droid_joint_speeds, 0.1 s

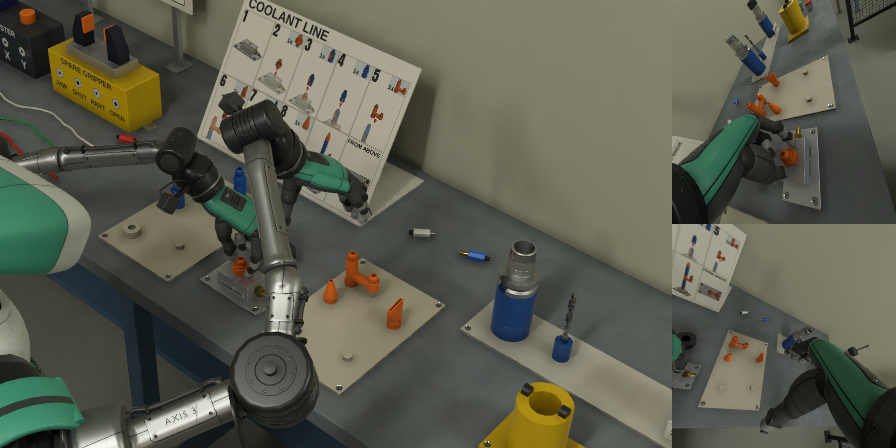R joints 115 19 -67 87 -114 102 -119, 558 -6 277, 0 0 -100, 100 0 0, 96, tips 15 -12 123, 21 106 124, 4 106 125, -13 107 122, -28 104 102. L joints 70 62 -51 111 80 -67 -1, 535 194 56, 0 0 -100, -73 68 0, 8, tips -1 -30 124, 31 -63 126, 7 -43 70, -10 -40 64, -22 -40 57. Torso joints 181. Camera -70 -1083 1249, 41 67 -62, 86 -50 3

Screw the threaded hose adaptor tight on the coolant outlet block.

[0.00, 0.00, 0.00, 0.00, 0.00, 0.00, 0.00, 0.00, 0.000, 0.000, 0.000, 0.000, 0.000, 0.000, 0.000, 0.000, 0.000, 0.000, 0.000, 0.000, 0.000, 0.000, 0.000, 0.00, 0.00, 0.00, 0.00, 0.00, 0.00, 0.00, 0.81, 0.053, 0.011, 0.001, -0.046, -0.015, 0.000, 0.000, 0.000, 0.000, 0.000, 0.000, 0.000, 0.000, 0.000, 0.000, 0.000]
